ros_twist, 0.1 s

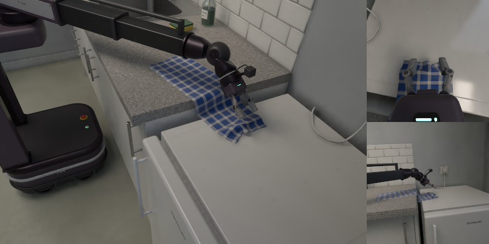R 621 -946 932, 15 -75 -64, -98 -20 0, 44. Camera 152 -1450 1473, 34 67 -66, 90 -43 3

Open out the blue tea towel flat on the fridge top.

twist: {linear: {x: 0.000, y: 0.000, z: 0.000}, angular: {x: 0.00, y: 0.00, z: 0.00}}
gripper: {position: 0.044}
